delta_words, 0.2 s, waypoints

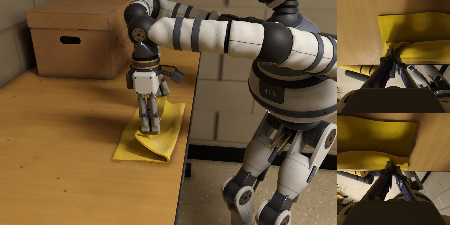R -20 407 939, 31 95 -4, 13 0 99, 6. L -43 406 719, 5 100 -1, 13 0 99, 4. Camera 494, 0 46 89, 100 0 0

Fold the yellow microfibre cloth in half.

R left 5 down 6 away 1 tipnear 1 tipright 5 close 2 L left 3 down 8 tipaway 0 close 2
